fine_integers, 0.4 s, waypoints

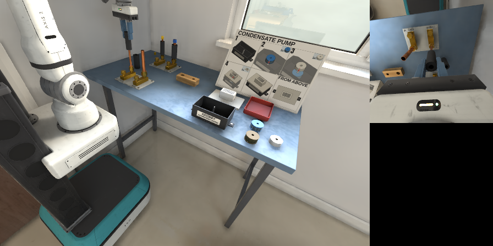R 413 58 1005, 0 0 -100, 0 100 0, 25. Camera -177 -624 1222, 67 36 -64, 54 -84 9
41292,5773,100459,50,31414,0,2547

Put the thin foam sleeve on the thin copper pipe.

41238,5669,99283,51,31416,0,2266
